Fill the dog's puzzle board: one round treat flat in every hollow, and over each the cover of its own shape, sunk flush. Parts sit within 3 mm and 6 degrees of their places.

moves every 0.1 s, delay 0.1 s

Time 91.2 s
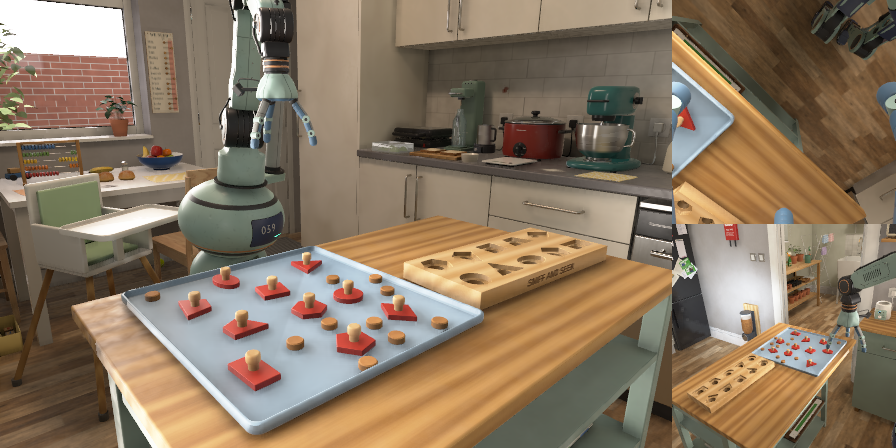C515 R467528537500600500554500584142t500418647i571541647m429541647e441434613

hold
B503499498
B511496492
B523492484
B534487476
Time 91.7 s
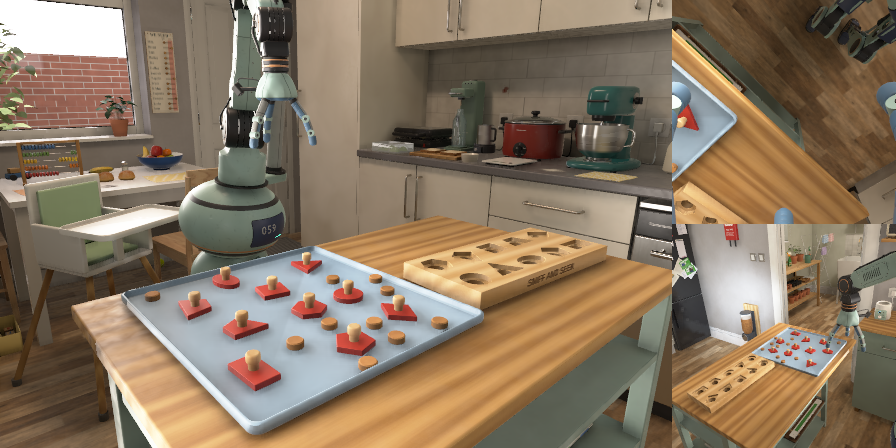C515 R467528534500600500556500583142t500418647i571541647m429541647e443434612

B543483470
B551480465
B556478461
B560476457
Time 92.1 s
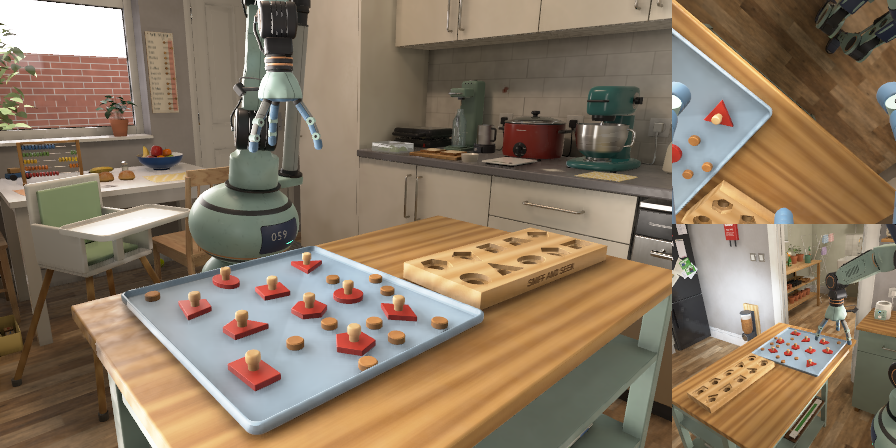C515 R472528514500600500563500577142t500418647i571541647m429541647e453434596

B560476457
B560476457
B556477460
B550480464
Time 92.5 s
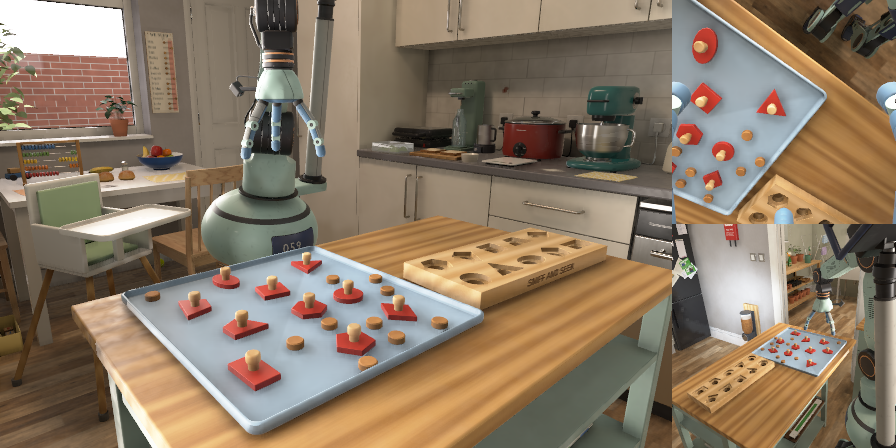C515 R474528486500600500573500569142t500418647i571541647m429541647e466434570

B543483470
B535487476
B525491482
B514495490
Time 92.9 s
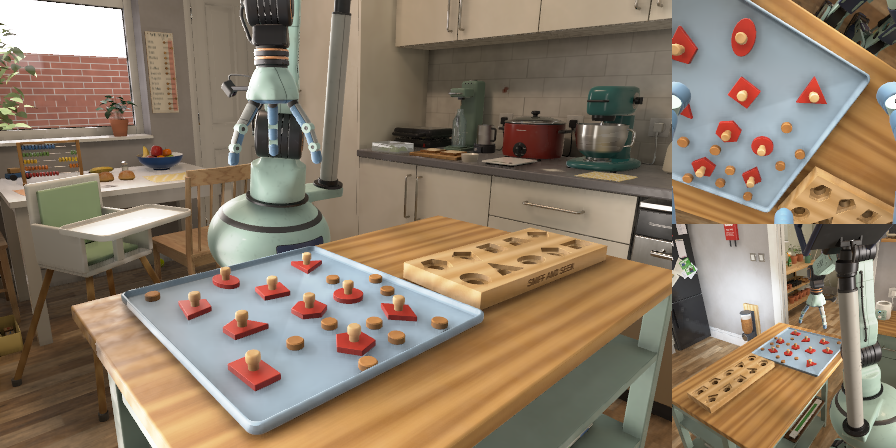C515 R473528466500600500579500562142t500418647i571541647m429541647e474434548

hold
hold
hold
hold
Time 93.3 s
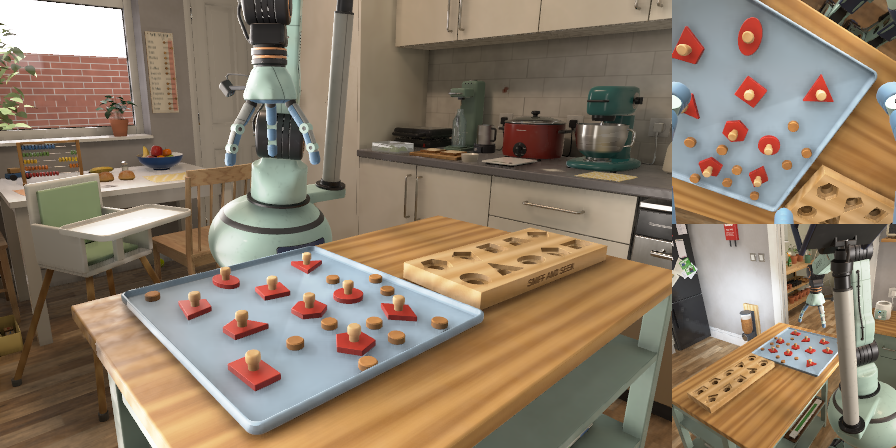C515 R473528466500600500579500561142t500418647i571541647m429541647e474434547

hold
hold
hold
R504504500
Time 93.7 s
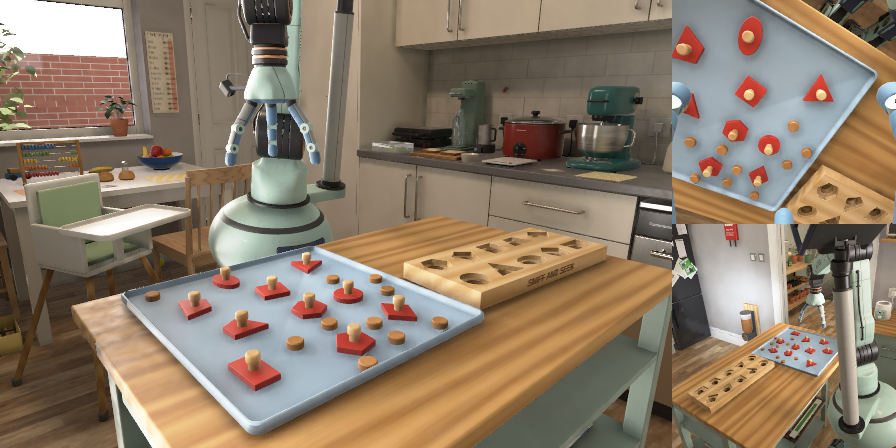C515 R473528466500600500579500561142t500418647i571541647m429541647e474434547

R509508498t500504500i497498500m503498500
R514514497t500507502i491495503m509495503
R518519497t500503500i497498500m503498500
R521525497t500510499i491495499m509495499
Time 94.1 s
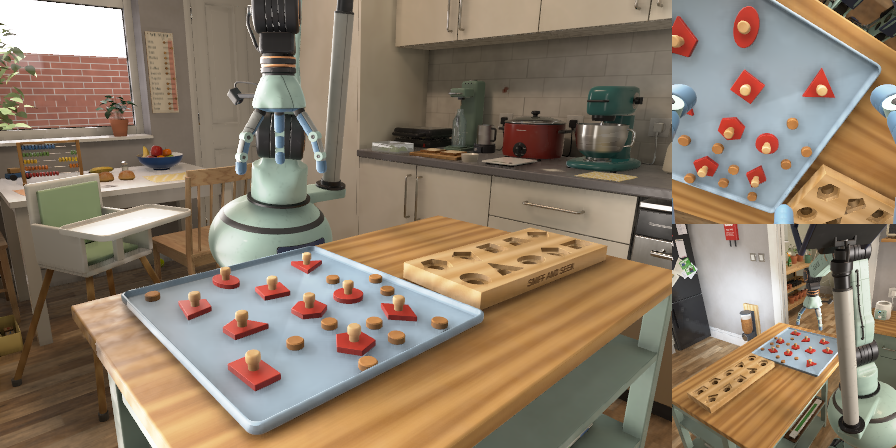C515 R478533465500600500579500561136t500423648i566538648m434538648e474434545

R524530496
R527536495t500509499i492496499m508496499
R529539494t500507500i491495500m509495500
R527540494t500506500i490494500m510494500
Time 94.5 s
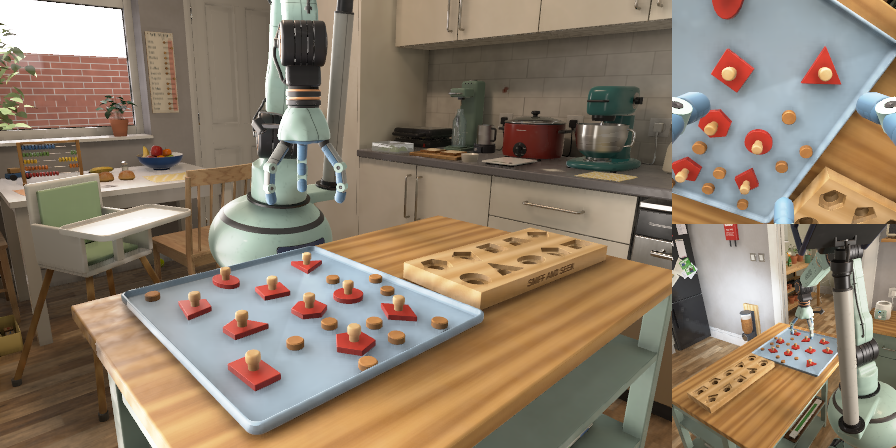C515 R490549463499600500579500561113t500434646i556532647m444532647e477437533

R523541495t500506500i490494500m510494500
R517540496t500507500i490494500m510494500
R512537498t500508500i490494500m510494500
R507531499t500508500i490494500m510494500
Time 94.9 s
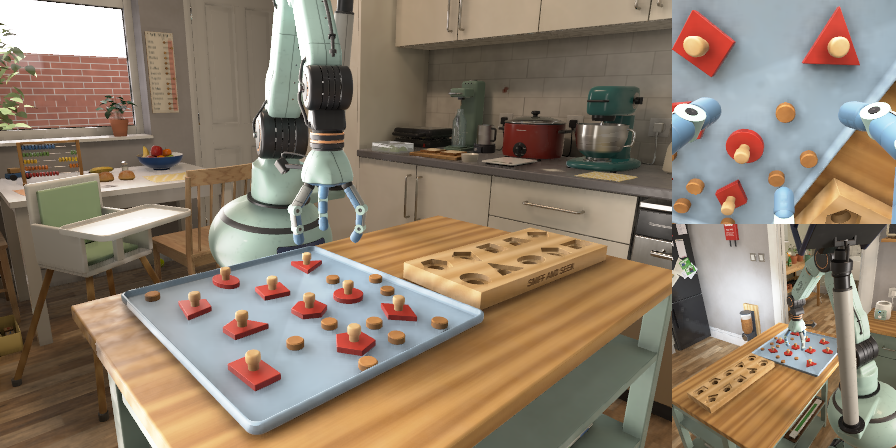C515 R498566461500600500579500561088t500443647i543525647m457525647e483442520

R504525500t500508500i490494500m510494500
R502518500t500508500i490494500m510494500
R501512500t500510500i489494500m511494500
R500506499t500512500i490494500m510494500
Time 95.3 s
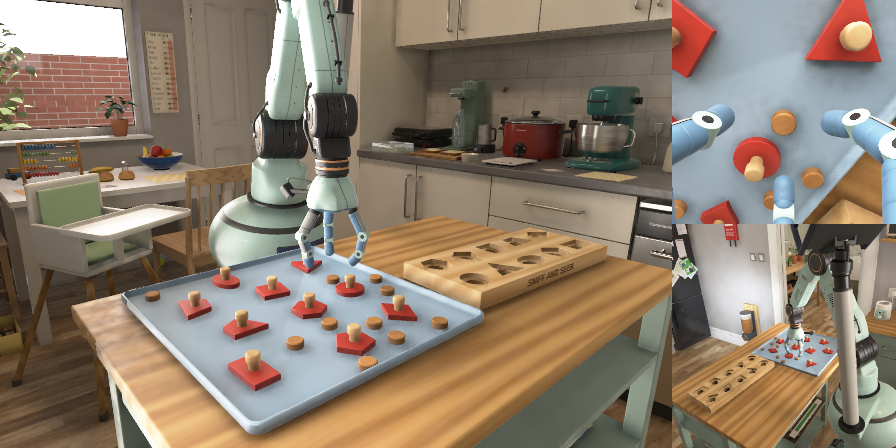C515 R499574461500600500579500561067t500452647i533519647m467519647e484445515

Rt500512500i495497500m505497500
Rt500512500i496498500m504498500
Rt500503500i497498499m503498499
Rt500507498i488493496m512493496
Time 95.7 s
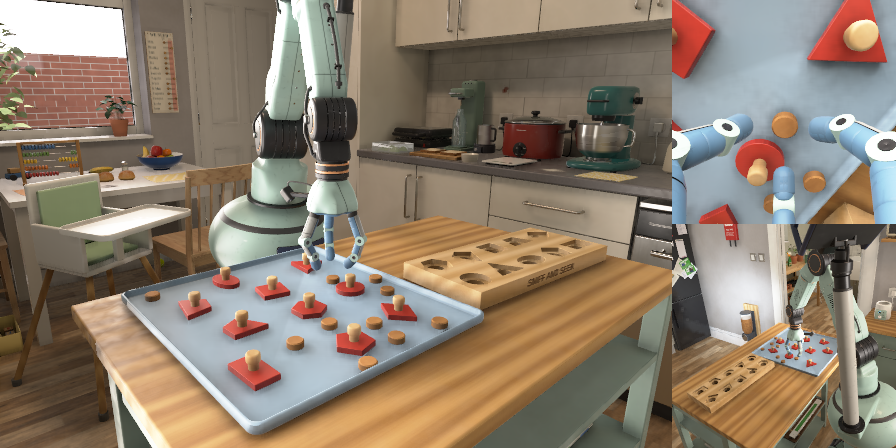C515 R499575460500600500579500561044t500467647i525514647m475514647e485445514

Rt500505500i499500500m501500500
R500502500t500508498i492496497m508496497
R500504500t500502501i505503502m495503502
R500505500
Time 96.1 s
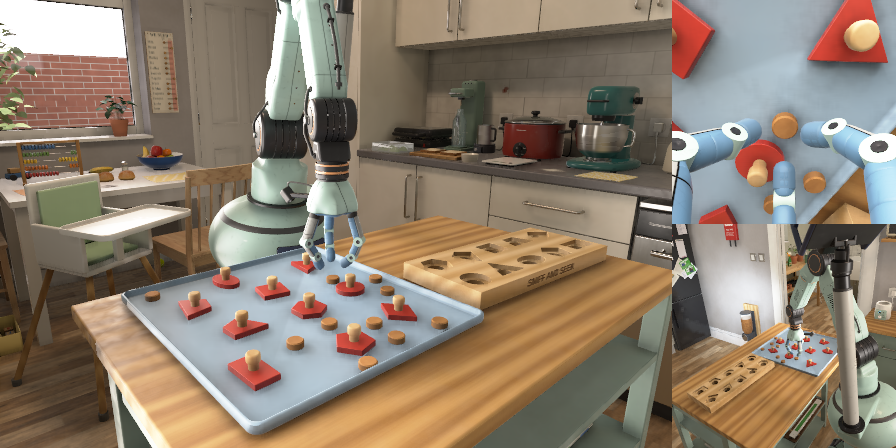C515 R499576460500600500579500561030t500474645i518511645m482511645e485446513

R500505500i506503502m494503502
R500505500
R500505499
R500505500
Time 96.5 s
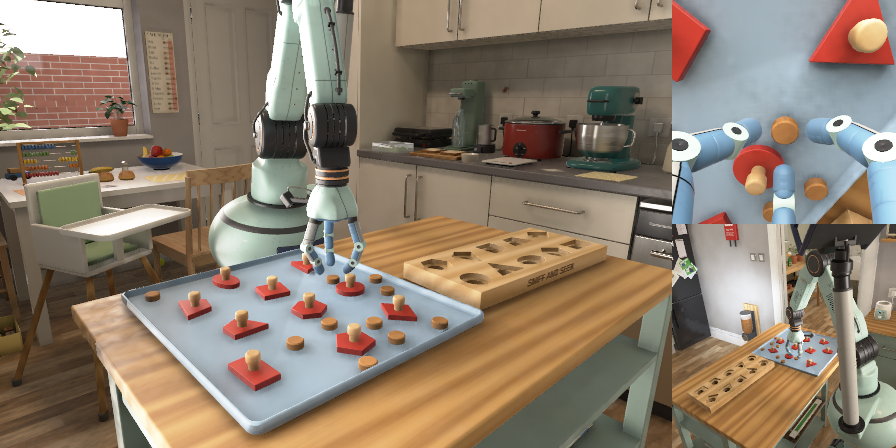C515 R499578460500600500579500561039t500472647i524514647m476514647e485447512

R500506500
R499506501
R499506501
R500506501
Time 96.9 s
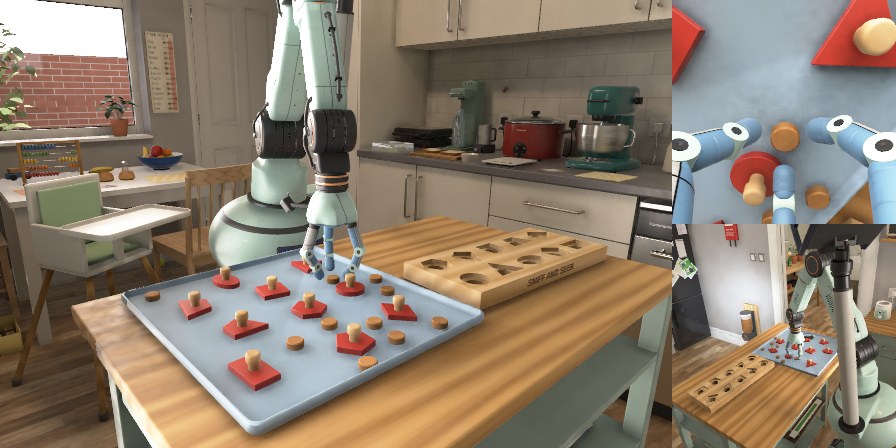C515 R499580461500600500579500561039t500472647i524514647m476514647e486448510

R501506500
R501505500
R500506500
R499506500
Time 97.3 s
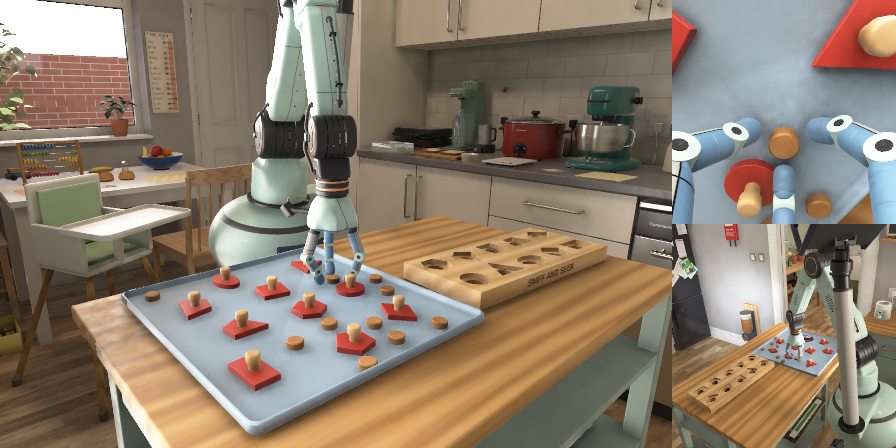C515 R499583461500600500579500561039t500472647i524514647m476514647e486449509

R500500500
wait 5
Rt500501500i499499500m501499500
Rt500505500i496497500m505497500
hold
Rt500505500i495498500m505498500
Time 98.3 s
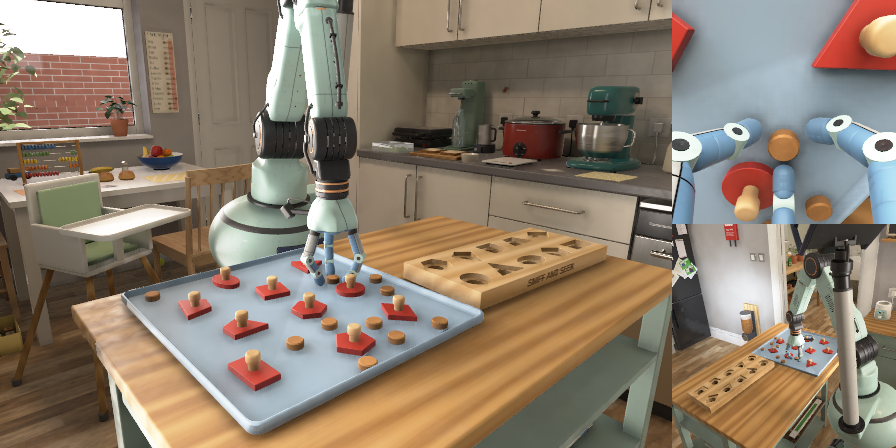C515 R499583461500600500579500561037t500474647i523513647m477513647e487449508

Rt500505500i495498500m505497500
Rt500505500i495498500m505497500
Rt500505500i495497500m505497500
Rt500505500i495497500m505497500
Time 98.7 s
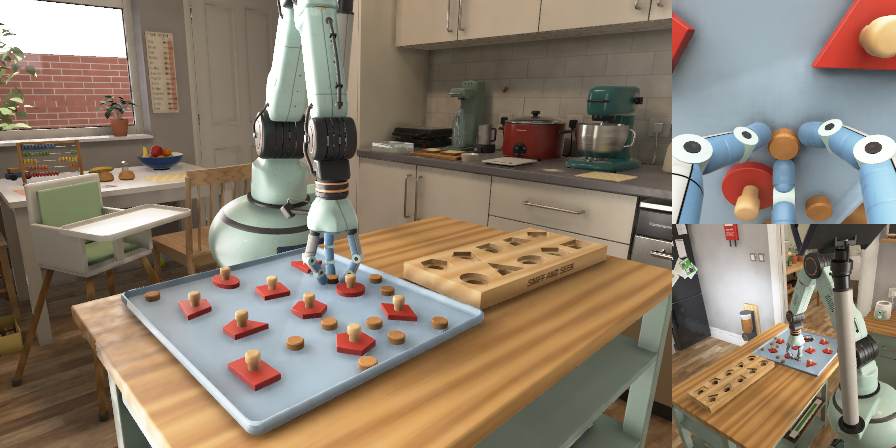C515 R499583461500600500579500561024t500481647i518510647m483510647e487449508

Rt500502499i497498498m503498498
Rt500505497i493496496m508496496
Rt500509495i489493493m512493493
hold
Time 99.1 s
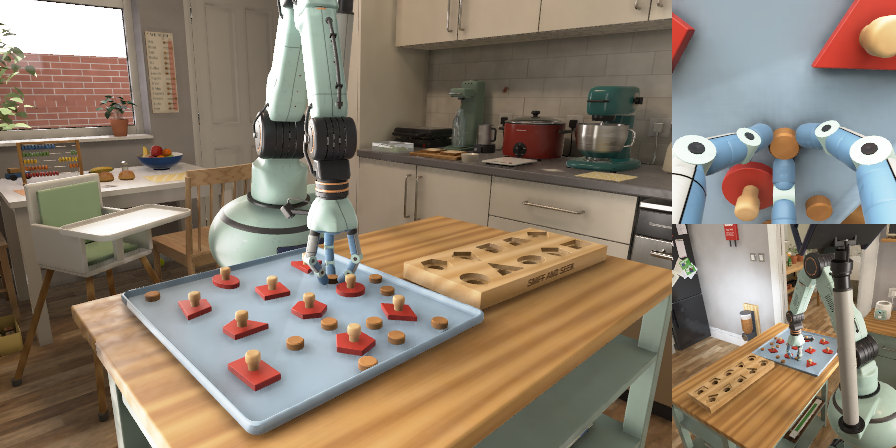C515 R499583461500600500579500561021t500482647i516509647m484509647e487449508

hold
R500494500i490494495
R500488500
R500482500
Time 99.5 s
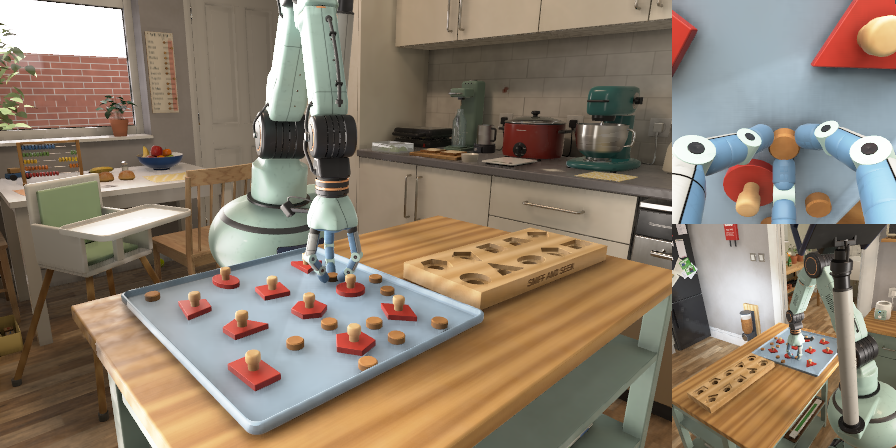C515 R499581461500600500579500561020t500482646i516509646m485509646e486448510

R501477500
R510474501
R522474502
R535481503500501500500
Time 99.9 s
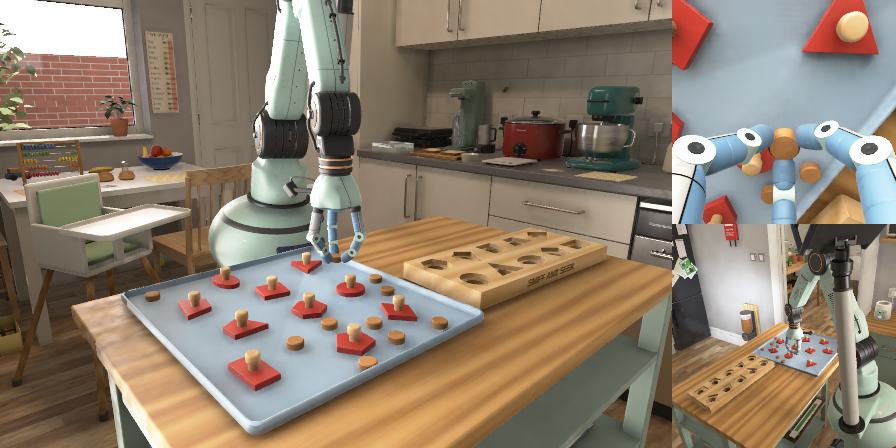C515 R502572461500600500579500561020t500482646i516509646m485509646e485445515

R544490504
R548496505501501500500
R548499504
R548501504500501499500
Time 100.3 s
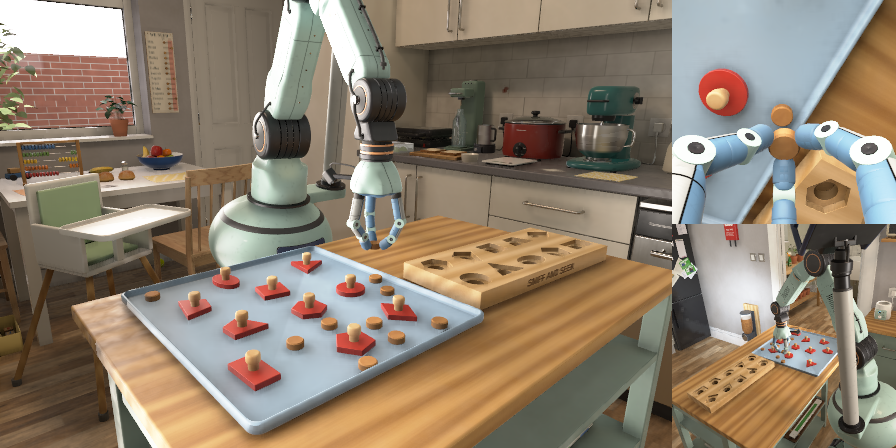C515 R521567463499600500580501560020t500482646i516509646m485509646e490444518

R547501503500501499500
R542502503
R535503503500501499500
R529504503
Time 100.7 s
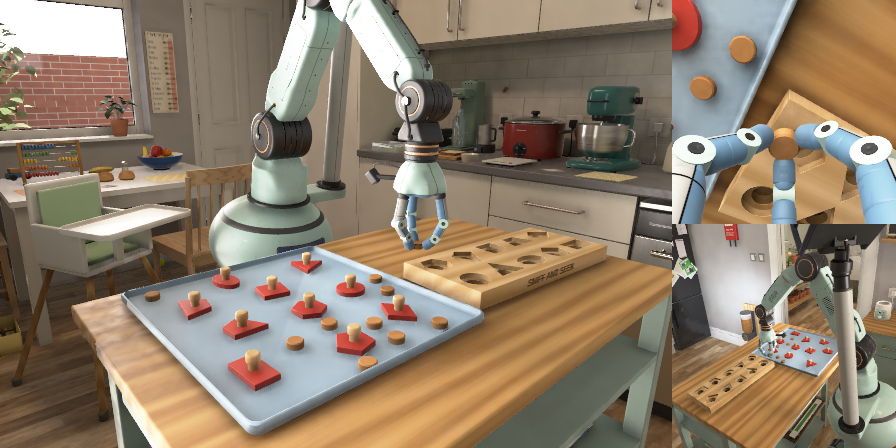C515 R541568464499600500581500559020t500482646i516509646m485509646e498448516

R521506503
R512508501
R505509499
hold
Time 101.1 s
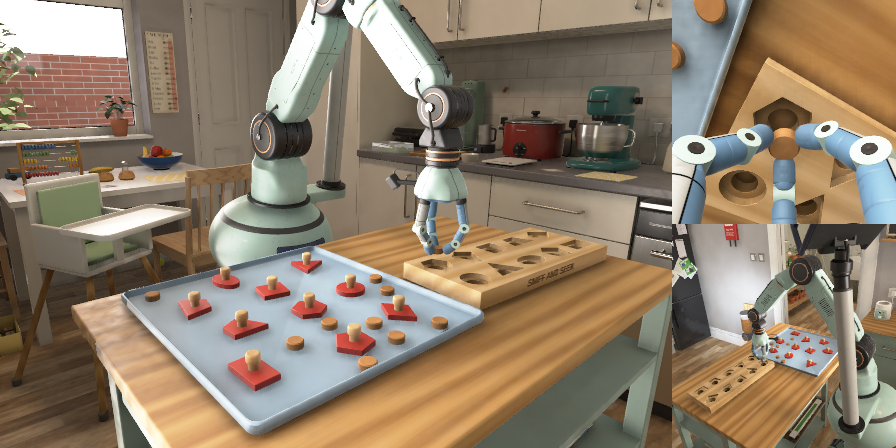C515 R549571465500600500581500559020t500482646i516509646m485509646e504452514

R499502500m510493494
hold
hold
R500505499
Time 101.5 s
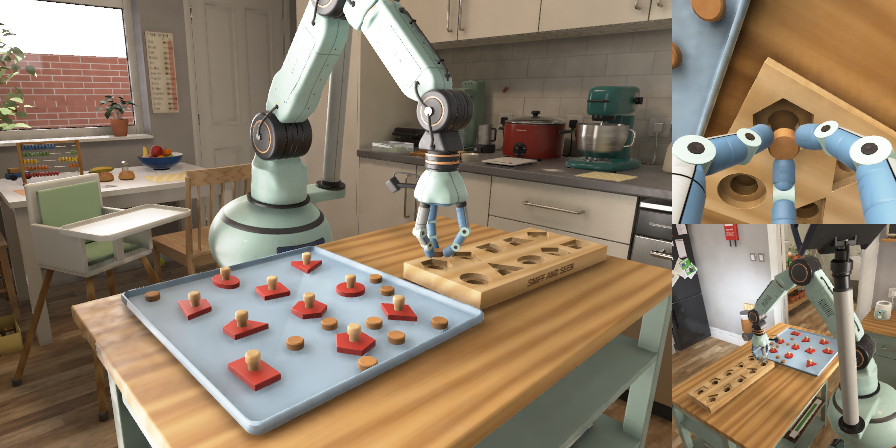C515 R549572465500600500581500559020t500482646i516509646m485509646e504452514

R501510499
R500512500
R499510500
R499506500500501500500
